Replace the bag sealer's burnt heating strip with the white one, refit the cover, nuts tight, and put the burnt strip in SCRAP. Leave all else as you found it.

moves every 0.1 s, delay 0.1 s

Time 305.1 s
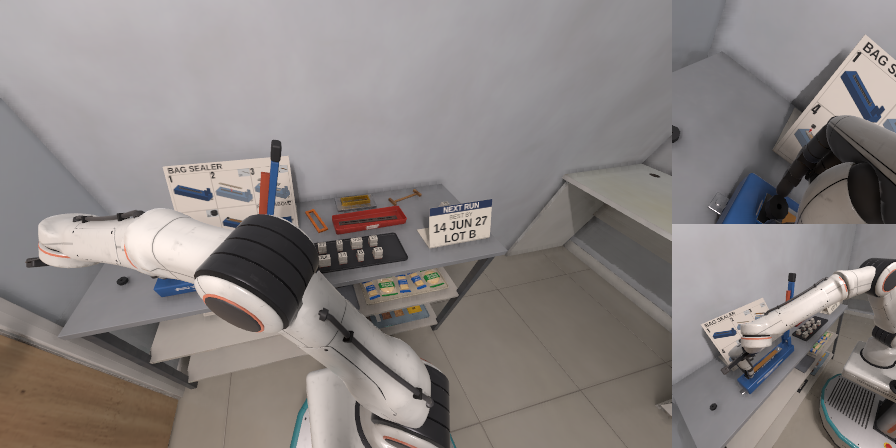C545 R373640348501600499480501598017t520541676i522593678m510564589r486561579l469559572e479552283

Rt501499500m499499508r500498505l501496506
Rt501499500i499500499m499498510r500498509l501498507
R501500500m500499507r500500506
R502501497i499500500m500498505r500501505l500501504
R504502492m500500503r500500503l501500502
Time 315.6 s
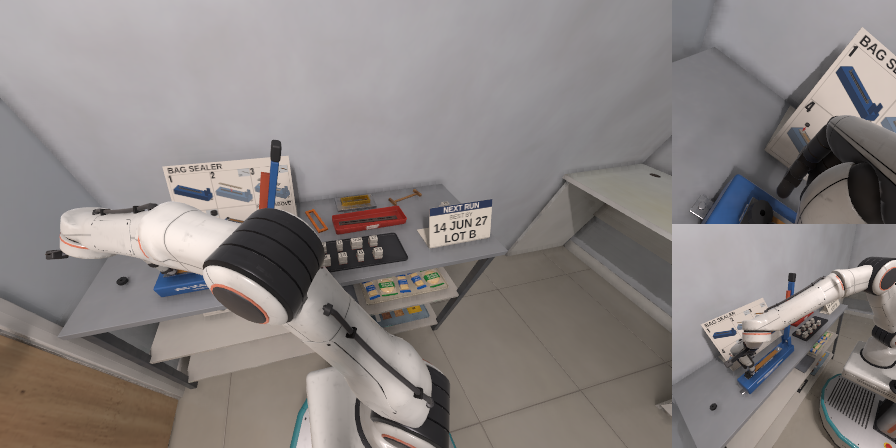C545 R375641352501600498480502598018t518538677i522592678m509562605r486557594l470556585e480552284

Rt505503499
hold
Rt504503499
Rt504504499
hold
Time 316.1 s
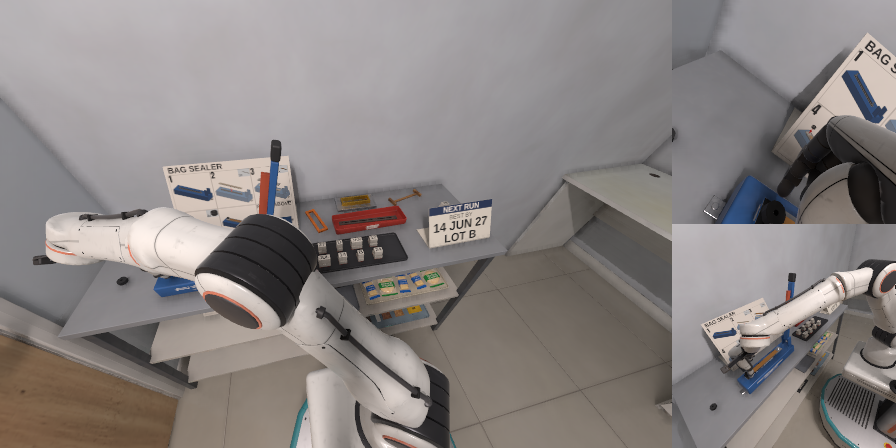C545 R373641350501600499480501598020t520537677i521593678m509562605r486557594l470556585e479553284

hold
R488498504t503505500
R479498503t502505500
R488499484
R505499466t500506499
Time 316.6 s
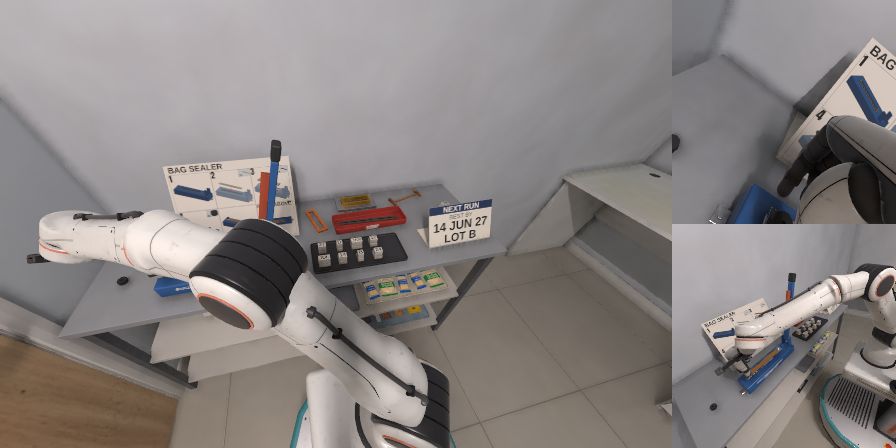C545 R368641351501600499480501598019t523537677i521593678m509562605r486557594l470556585e475557285

R517497479t498499500
R522497504
R528500508t498497500
R531500502
R515500514i499491499
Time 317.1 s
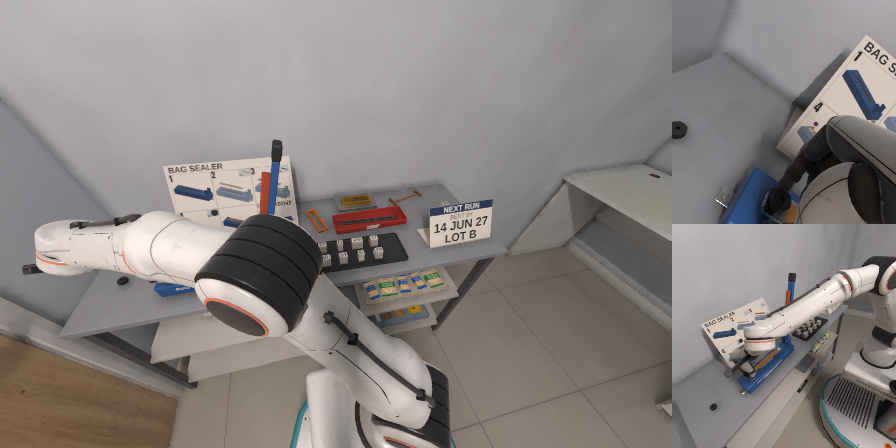C545 R375641345500600499479501598020t522540676i521601679m509562605r486557594l470556585e482550281

R497500531i500494499
R486500520i500499500
R482499497i500501500
R477498493
R475499497t507501501
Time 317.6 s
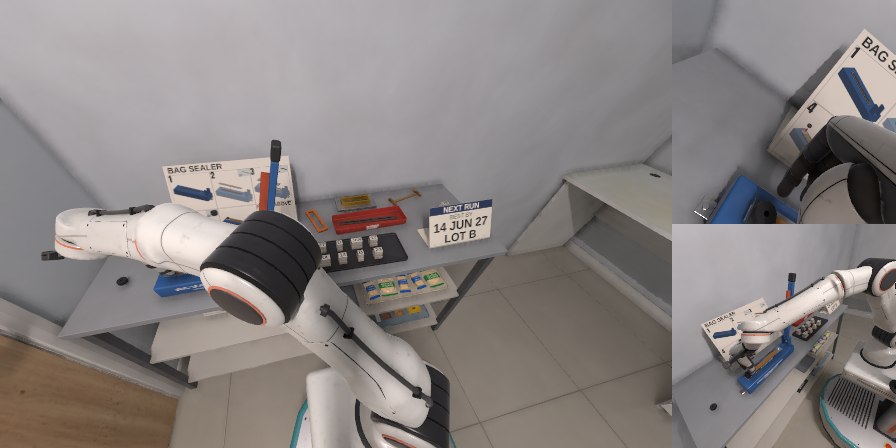C545 R374641352501600498480502598018t515538676i521593678m509562605r486557594l470556585e479553284

R487500482t512505500
R504500467t510509499
R517498479t502503500
R522498503t498500500
R528500507i499495499
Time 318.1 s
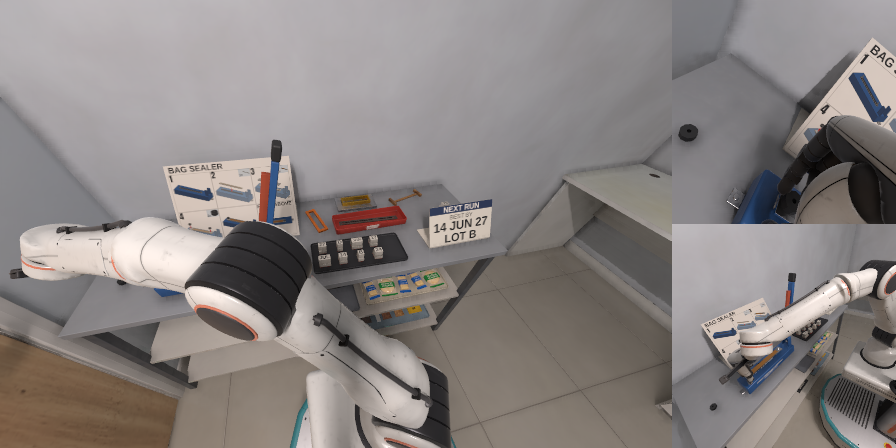C545 R370641343500600500480500598019t524540676i522598679m509562605r486557594l470556585e479553281

R533500504i498494499
R523500519i498489498
R498499534i499491498
R484501521i499498499
R480500496i499501500
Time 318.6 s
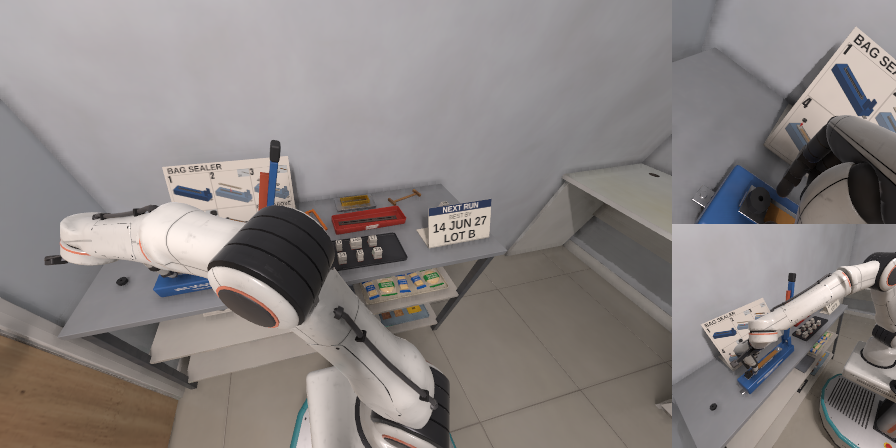C545 R378641352500600499480501598017t522539676i522592678m509562605r486557594l470556585e482551284

R476498492
R474498496t508502501i500502501
R486498482t514507500
R500498467501500501500t519512500
R514498485501494501500t504505499
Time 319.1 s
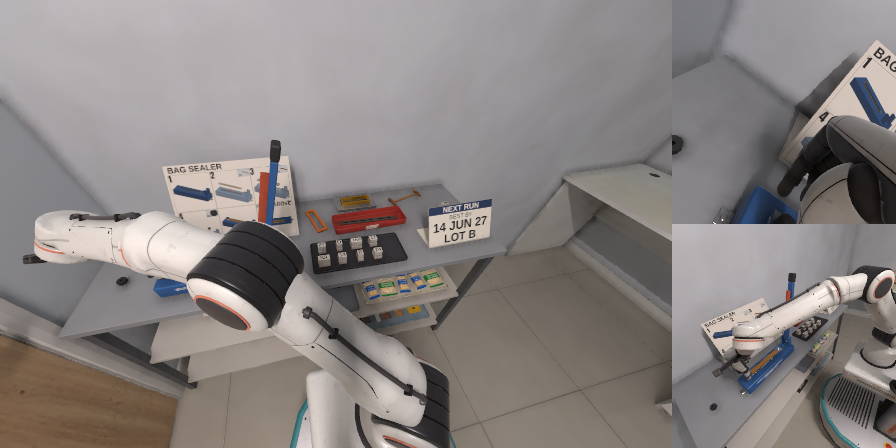C545 R368641347501600499480502598019t523538677i522594678m509562605r486557594l470556585e476555282

R518499513500487501500t498500500
R514500518499485500500t496499500
R506499507499486500500
R501498500500491501500
hold
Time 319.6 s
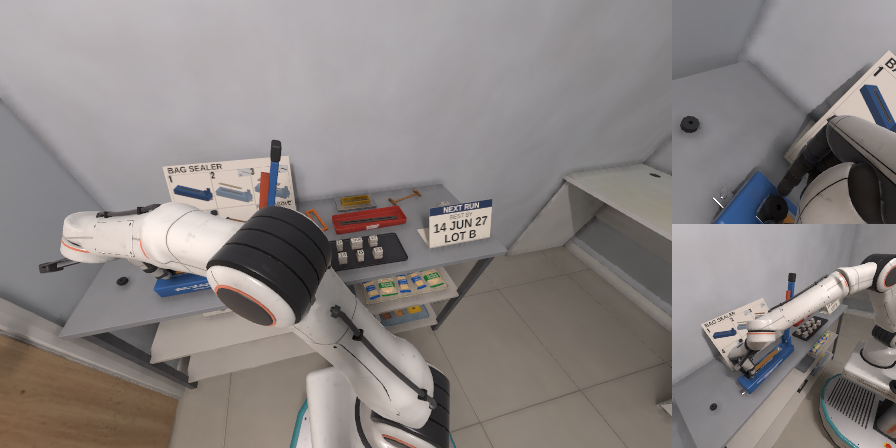C545 R373641349501600499460501592017t522539677i522595678m509562605r486557594l470556585e483550283

hold
Rt500503500i500496500
Rt499505500i500493500
hold
Rt500504500i501494500
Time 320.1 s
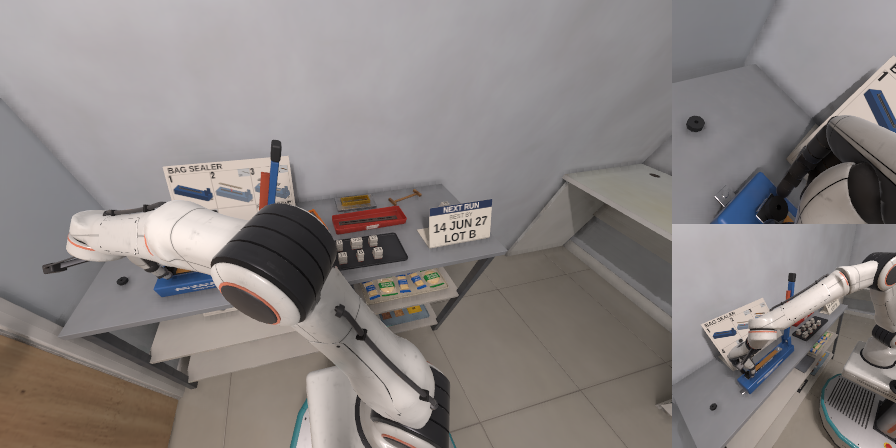C545 R373641349501600499457501591014t522542677i522591679m509562605r486557594l470556585e484549283

Rt501507498i501491497m500500499r500500499l501500499
Rt502519494i503480493m500500496r500500496l501500496
Rt502527490i504473489m500499495
Rt503528490i505473489m500500495r500500496l501500496
Rt502529490i505472489m500500495r500500496l501501496
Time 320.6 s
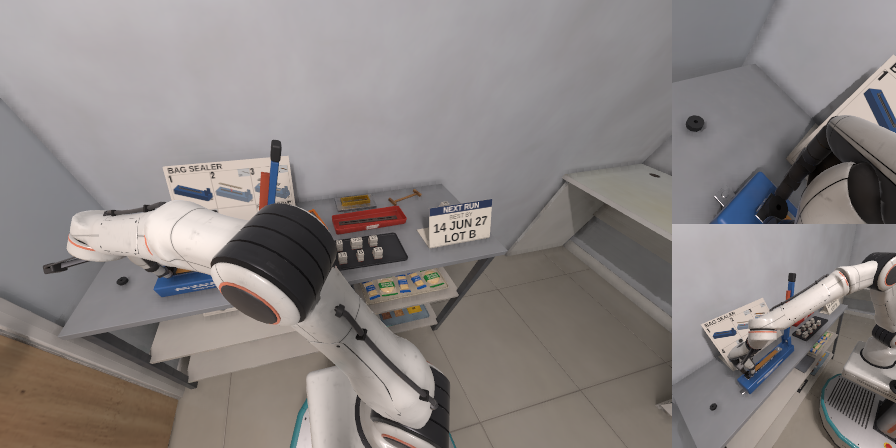C545 R373641349501600499458501591009t522544676i522587678m509562601r486557590l470556581e484549283

Ri505472489m500500496r500500496
Rm500500496r500501496l500501497
R501498499500501500500m500500496r500501496l500500497
R501498499500507500500
R501498499500514500500m500500496r499501496l500501497
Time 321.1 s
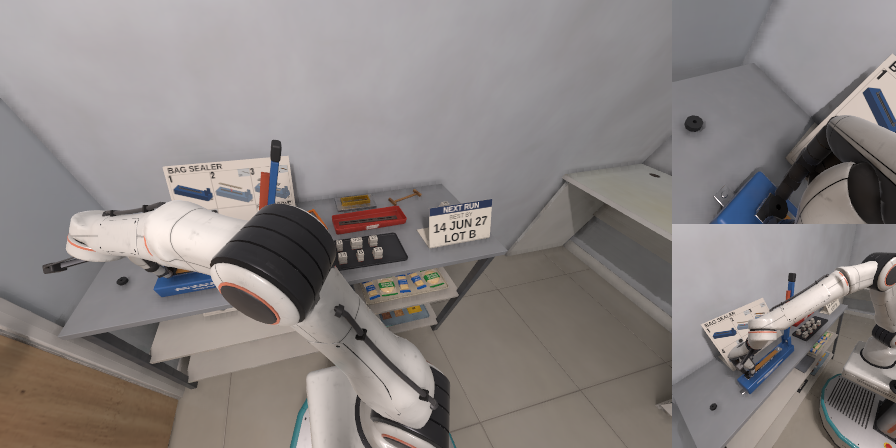C545 R373641349501600499460501592009t522544676i522587678m509562595r487558584l470557576e484549283

R501497499500517500500t503529490m500500496l500501497
R501497499500518499500
R502498499501518499500t506529490m500501497r500502498l500501498
R502498499501518499500
R502497499500517499500
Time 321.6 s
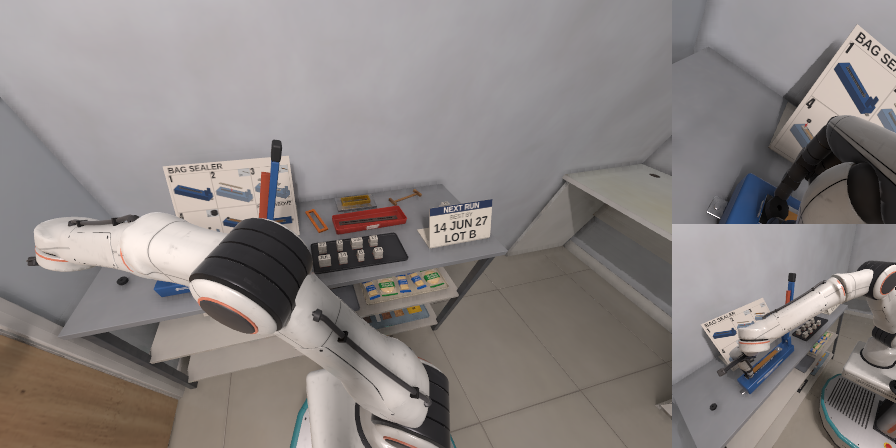C545 R373641348500600500492500600008t517545676i523586678m510563589r486559580l469559572e478554283

R502497500500516500500t509528490m500501500r499502499
R502498499500516500500
R502498499500516499500t512529490i504474490
R502498499499515499500
R502498498499514499500t515528490i503475490
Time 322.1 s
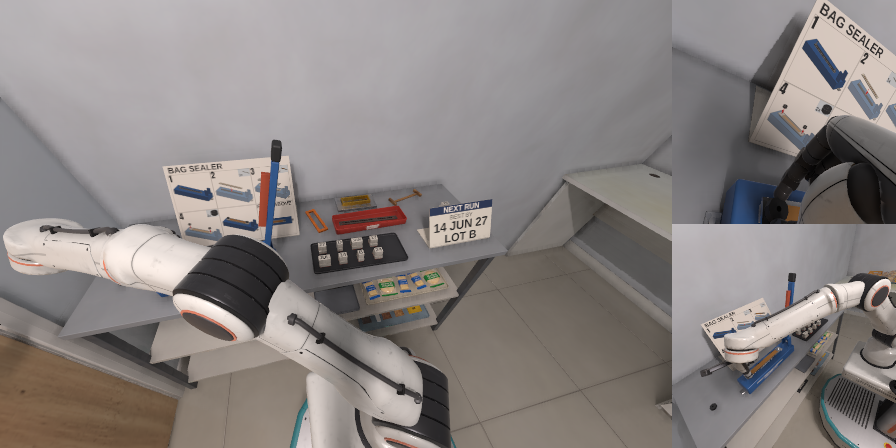C545 R373641348500600499525501597007t514546675i524585677m510564589r485561579l469559572e468563284

R502498498500510499500t516527491i502476491
R501499499500495500500
hold
Rt517527491
hold
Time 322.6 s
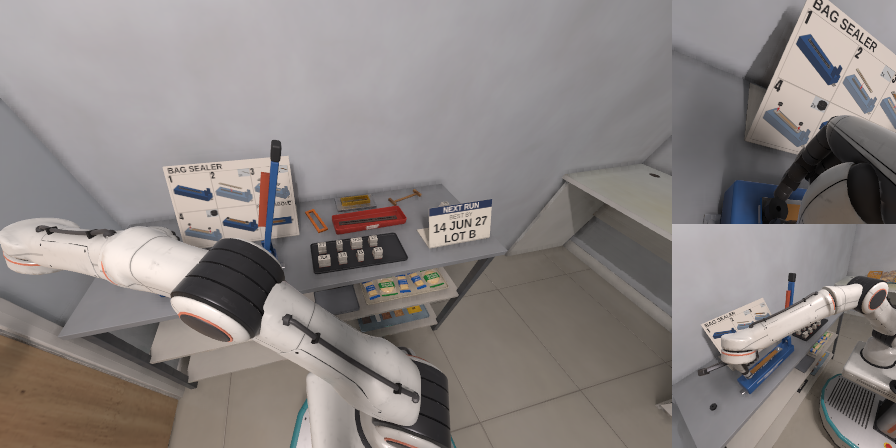C545 R373641349500600499525501597008t515545675i523585677m510564589r485561579l469559572e468563284

Rt517528491i503476491
Rt509514496i501488496
Rt499500500i500499500
Rt500499500i500501500
Rt501499500i500501500
R502499499t502498500i500502500
Rt501498500i500502500
Rt503492500i499509500m500497504r500498505l501498505
Rt504492501i498511500m500499505l500498504
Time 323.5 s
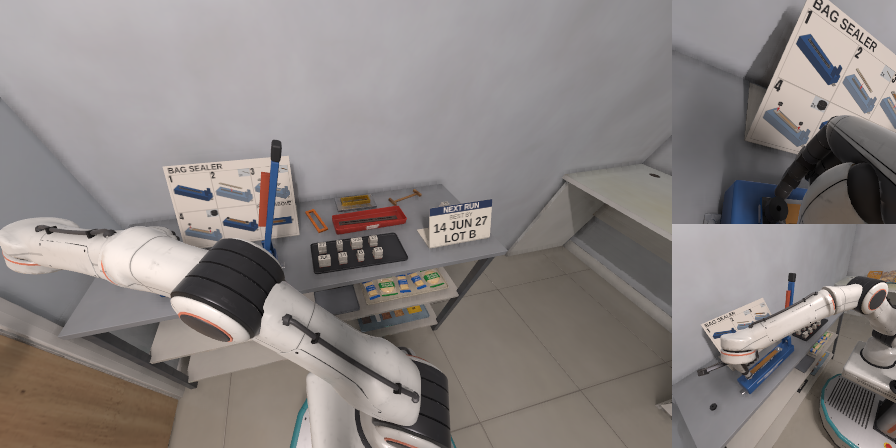C545 R373641348500600499526501597013t515542676i523589678m510564589r485561579l469559572e468563284

Rt505494501i499508500m499499512r500497510l501497508
Ri499502500m499499510r500499506l501499504
Rt502500500m499500509r500500505
R501498500m500500503r500500503l501500502
Rm500501503r500500503
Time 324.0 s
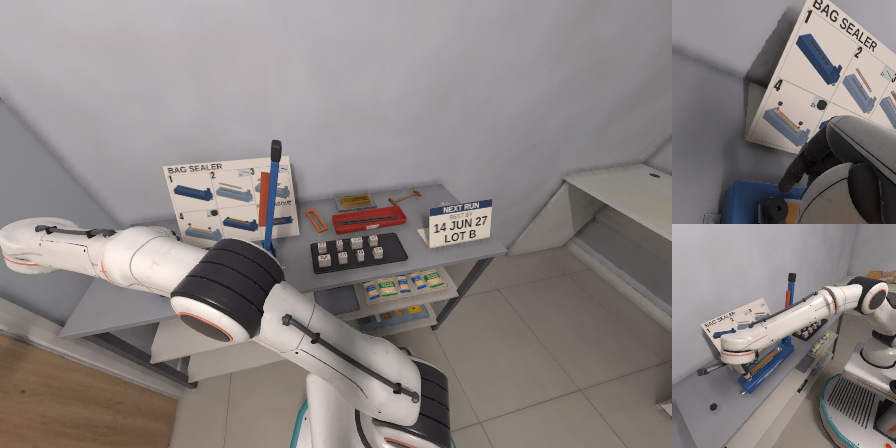C545 R373641348500600499526501597024t520534677i522599678m509561602r486558589l469556580e468563284

R501498499r500500503l500500502
R501492499r500499502l500500503
R501480500500499500500r500499502
R500474500501494500500
R497477499502488498500
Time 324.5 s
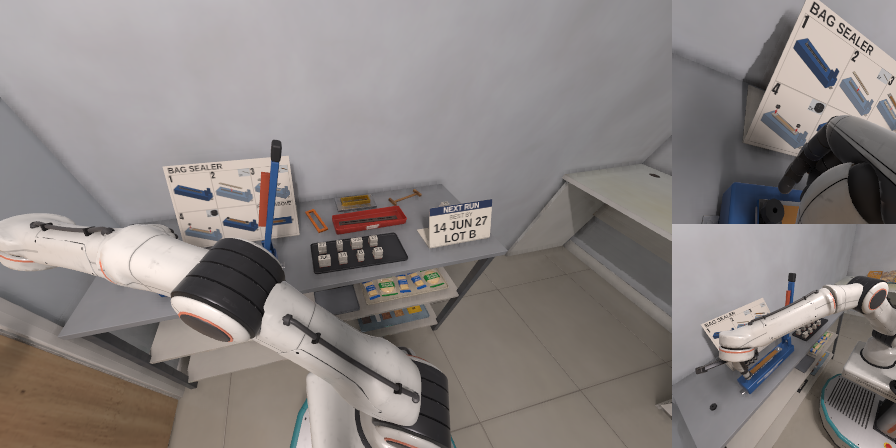C545 R373636349500600499524501597024t521535676i521599678m509562605r486557594l469556584e469562284

R491486497502484497500
R484495498502482497500
R481500498503482497500
R481502498503483497500
R482504498503482497500
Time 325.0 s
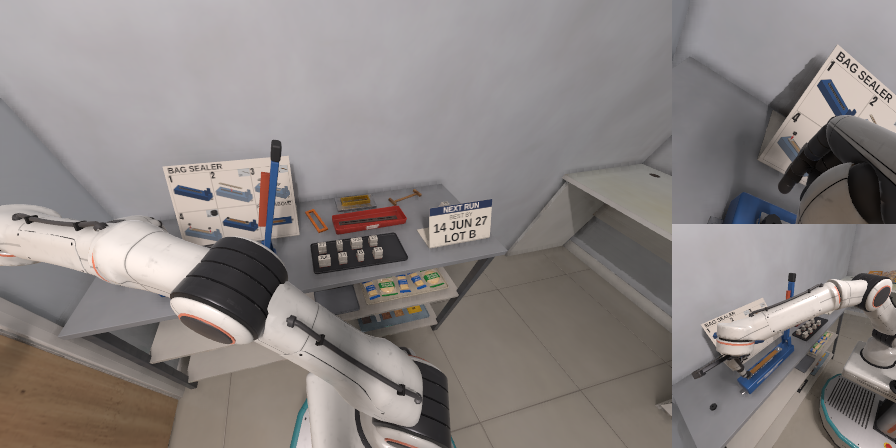C545 R367631348506600504496496600024t521535676i521599678m509562605r486557594l469556584e469562283

R482505498503482498500
R481505497502482498500
R481505498502482498500
R481506499502482498500
R481505499502482498500
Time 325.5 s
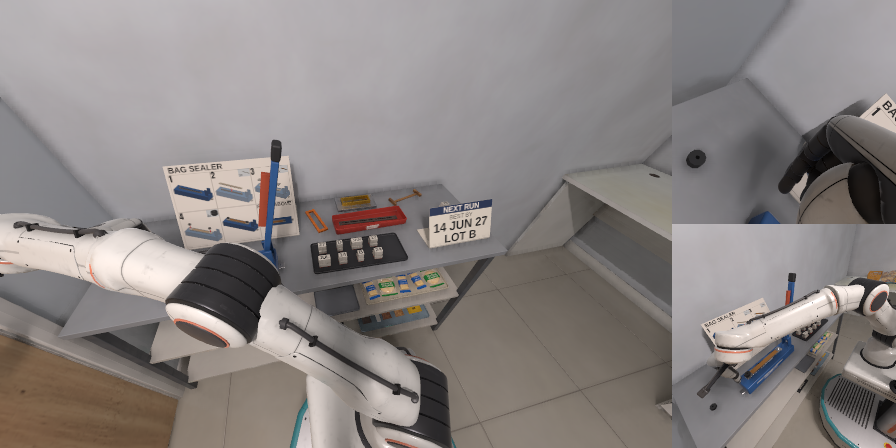C545 R356634348511599511462494592024t521535676i521599678m509562605r486557594l469556584e467564283

R481504498503482499500
R481505498503482499500
R482505498502482498500
R482504498502482498500
R482504498502483498500
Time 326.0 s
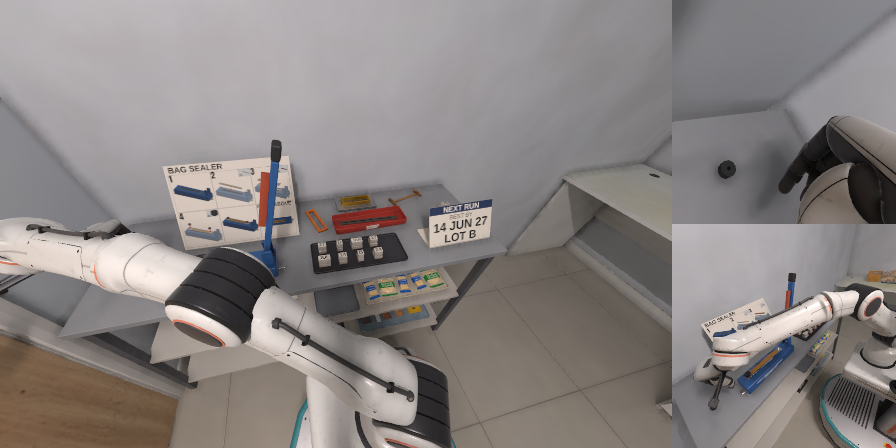C545 R345638348512597520430494571024t521535676i521599678m509562605r486557594l469556584e463569285

R483504499502483498500
R483505500502482498500
R483505500502482498500
R483505499502482498500
R483505499502482498500
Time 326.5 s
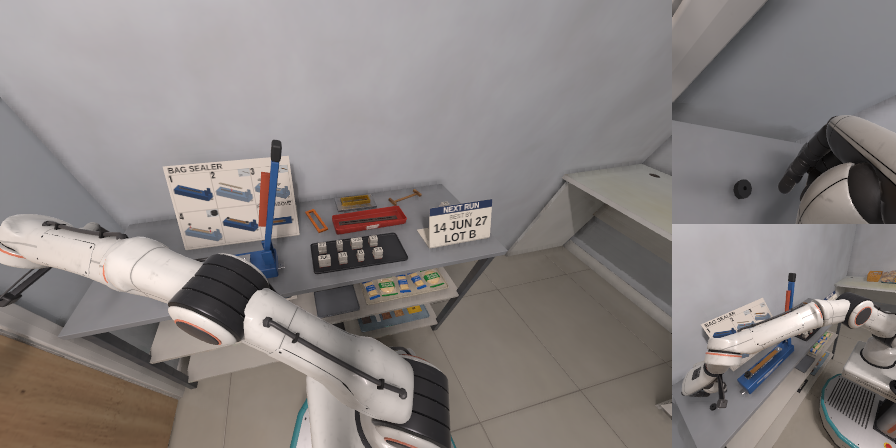C545 R335640348511596528412496546024t521535676i521599678m509562605r486557594l469556584e459575288

R484506499502482499500
R486510499501483499500
R492514499501486499500
R497520500500491499500
R500517500500496500500
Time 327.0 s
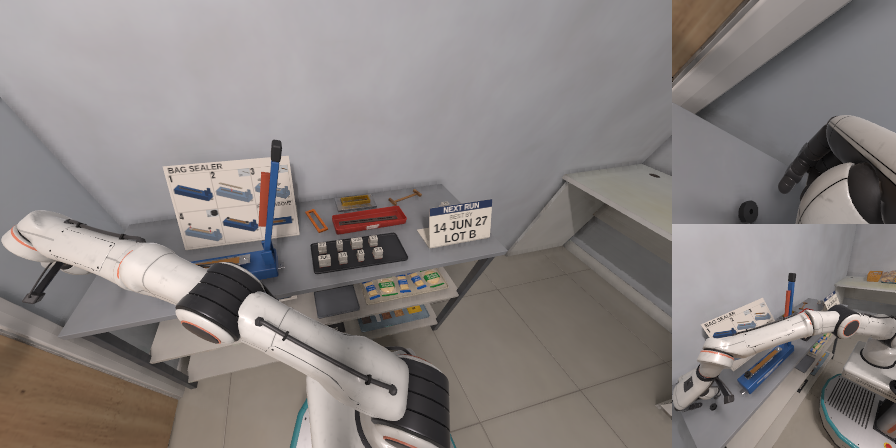C545 R327646348506594534401501515024t521535676i521599678m509562605r486557594l469556584e455586292

R501509499
hold
hold
hold
R501505501t501501500i500499500
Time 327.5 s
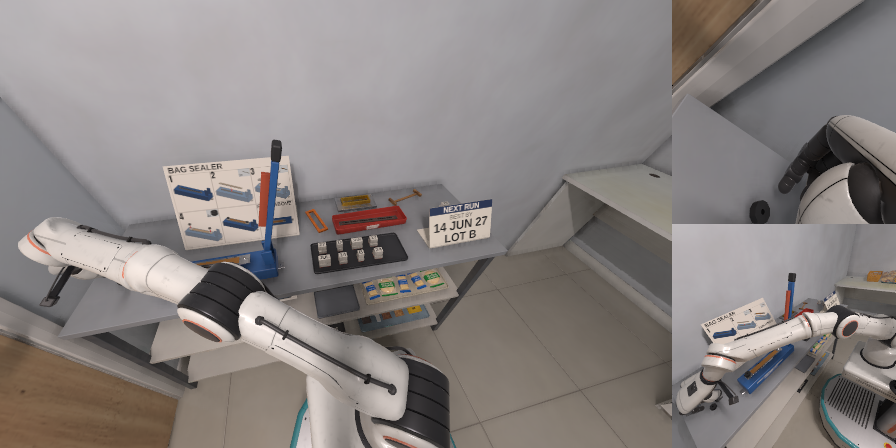C545 R327650348505594534401500513024t521535676i521599678m509562605r486557594l469556584e455586292

R500510502t501505499i501495499m500500499r500500498l501500499
R500511501t501501500i500499500m500500501r500500499l501500500
R501508500t500504499i500495499m500500499r500500498l501500499
R502509500t500507499i500493499m500500495r500500496l500500496
R502509499t500499500i499500500m500500501r500500501l500500501
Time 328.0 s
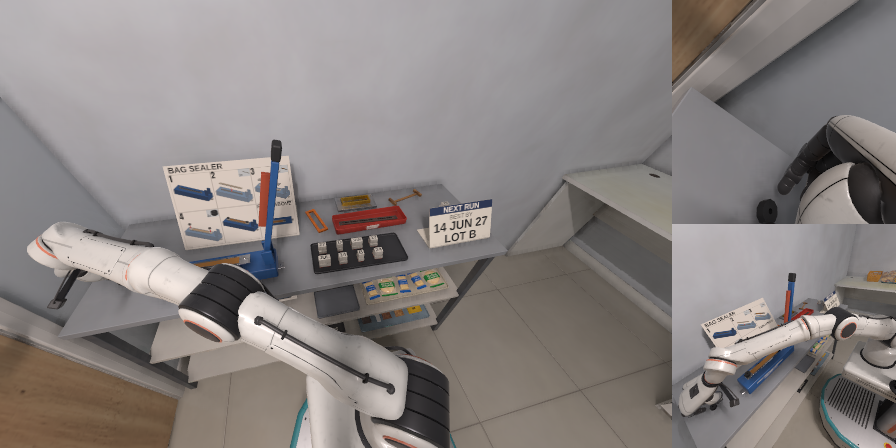C545 R326655349505594534401500513020t522538676i522596678m509562605r486557593l470556584e455587292

R501504499t500496501i499504501
Rm500500503
Rm500501501
Rt500502500i500497500
Rt500508500i500491500
R501499499t500504500i500494500
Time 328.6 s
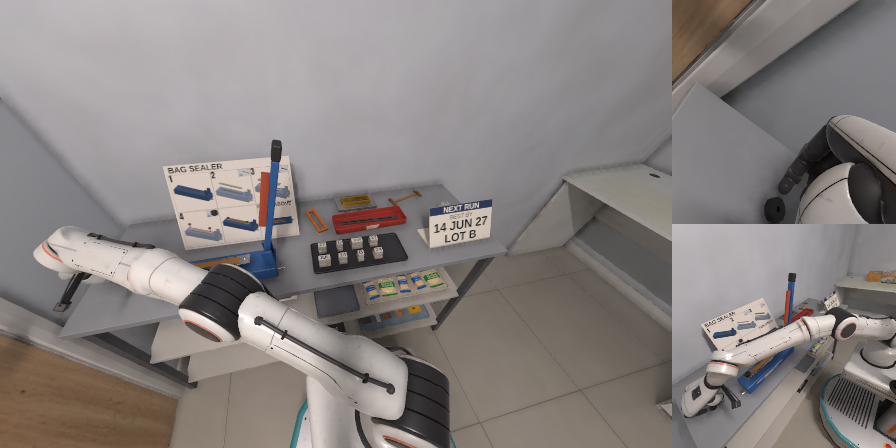C545 R326657349505594534401500513022t521537676i521597678m509562605r486557594l470556584e454587292

Rt500504499i500496499m500500499r500500499l500500499
Rt500500501i500497500m499500500r500500501l501500500
Rt500503500i501496500r500500501
Ri500496500m500500501
Rt500501500i500499500
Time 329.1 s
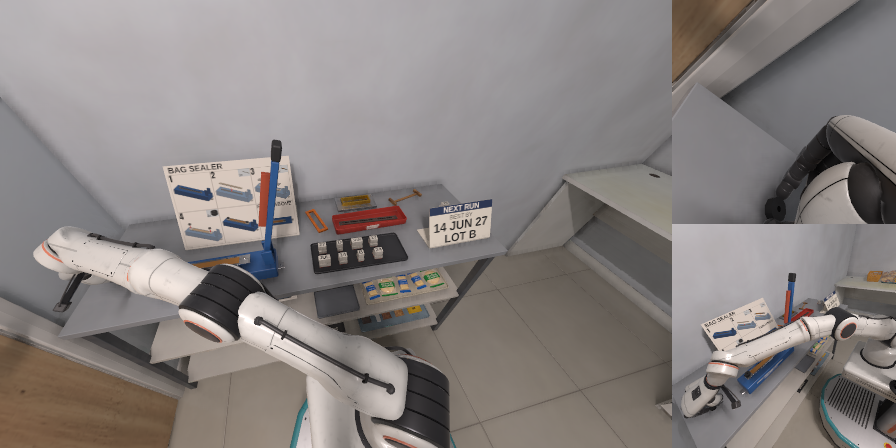C545 R326658349505594534401500513012t521542677i522589678m509562605r486557594l470556584e454587292

Rt500505499i500495499m500500499r500500498l500500499
Rt500509497i501491497m500499495r500500496l500500496
Rt501512497i502488497r500500496l501500496
R502497500m500500495r500500496l501501496
R501486500m500500495r500500496l501501496
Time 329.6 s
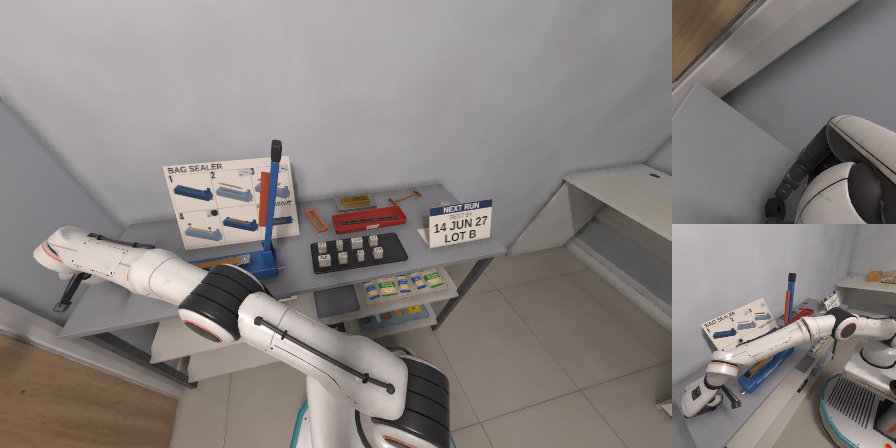C545 R326658349505594534401500513009t522544676i522587678m509561602r486557591l470556581e454587292

R503473500500501500500r500500496
R514465501500506500500m500500496r500501496l500501497
R528464503500512500500m500500496r500501496l500501497
R539466504500514500500
R546472505500515499500m500500496r500501496l500501497
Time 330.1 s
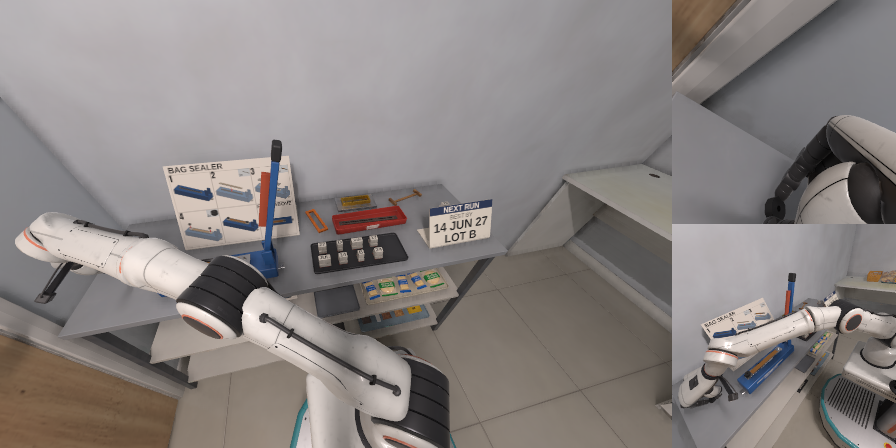C545 R332645350507594533402500522009t522544676i522587678m509562595r486557585l470558576e459578291

R549477506500515499500
R550479506500515499500m500501497r499501497l500501498
R551481507500515498500
R552483507500515498500m500502498r499502499l500501499
R552485507500515498500
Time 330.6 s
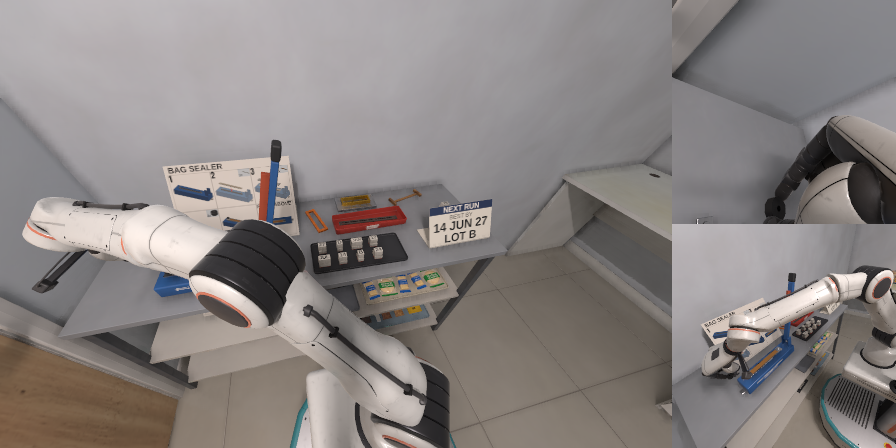C545 R358632353515594530412499548010t522544676i522587678m509563590r486558580l469559573e477555285

R553487507500515498500
R553492507500515497500r500502499
R554496507500516497500
R554499506500516498500
R554500506500515498500
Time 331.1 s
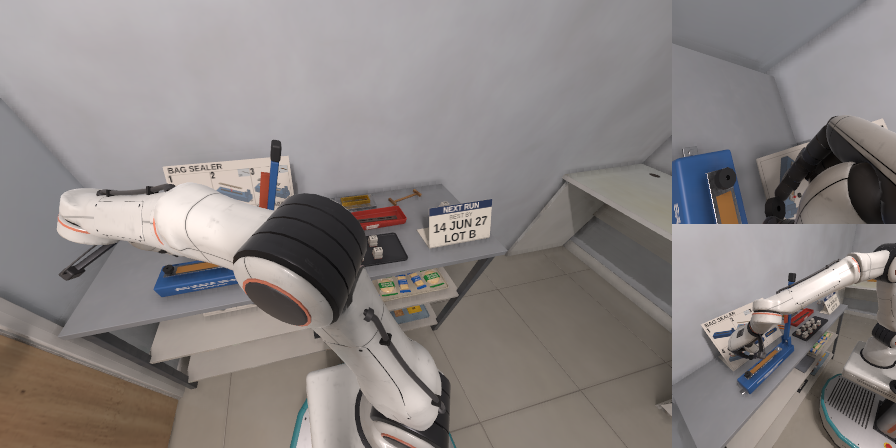C545 R387627356523594524429499570010t522544676i522587678m509564589r486561579l469560572e493544281

R554503507500515498500
R554505508500515498500
R552508508500514498500
R547510507499514498500
R533512504499511498500
